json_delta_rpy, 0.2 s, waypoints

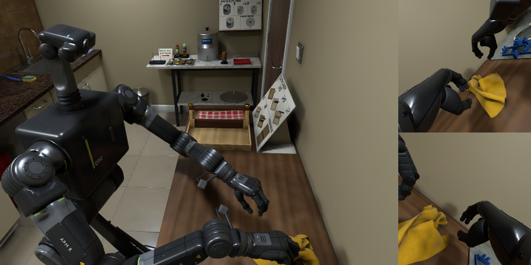R 663 -95 129, 44 18 -88, 82 31 48, 23, tips 15 29 123, 24 67 125, 6 68 125, -10 41 65, -21 39 59. L 569 48 126, 40 -11 -91, -87 24 -42, 24, tips 15 -28 124, 24 -67 125, 6 -67 125, -10 -40 65, -21 -39 59. Base. Camera 604 -589 833, -27 80 -54, 95 30 -4

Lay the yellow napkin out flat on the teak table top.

{"right": {"position": {"x": 24.4, "y": 4.4, "z": -21.5}, "rotation": {"roll": 0.6, "pitch": -2.1, "yaw": 2.5}, "grip": 0.23, "thumb": {"thumb_x": -0.1, "thumb_y": -0.4, "thumb_z": 0.0}, "index": {"index_x": 0.0, "index_y": -0.2, "index_z": 0.0}, "middle": {"middle_x": 0.0, "middle_y": -1.2, "middle_z": 0.3}, "ring": {"ring_x": -0.5, "ring_y": 0.0, "ring_z": 1.3}, "little": {"little_x": -0.2, "little_y": 0.0, "little_z": 0.7}}, "left": {"position": {"x": 8.1, "y": -11.2, "z": -23.0}, "rotation": {"roll": -0.5, "pitch": -1.9, "yaw": -1.4}, "grip": 0.22, "thumb": {"thumb_x": 0.0, "thumb_y": -1.0, "thumb_z": 0.1}, "index": {"index_x": 0.0, "index_y": 0.3, "index_z": 0.0}, "middle": {"middle_x": 0.0, "middle_y": 0.6, "middle_z": 0.1}, "ring": {"ring_x": -0.1, "ring_y": 0.0, "ring_z": 0.6}, "little": {"little_x": 0.2, "little_y": -0.3, "little_z": 0.0}}}
